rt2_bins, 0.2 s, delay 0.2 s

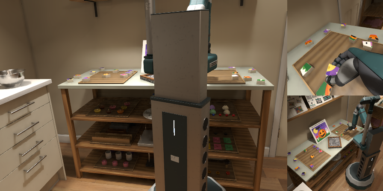R 489 112 81, 35 66 -66, 63 -69 -36, 35, tips 16 21 125, 21 71 126, 4 71 125. Base. Camera -1020 -471 402, 76 57 -31, 58 -81 -6

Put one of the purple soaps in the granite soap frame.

0 106 173 126 136 135 146 201 128 128 128 128 128 128 128 128 128 128 128 128
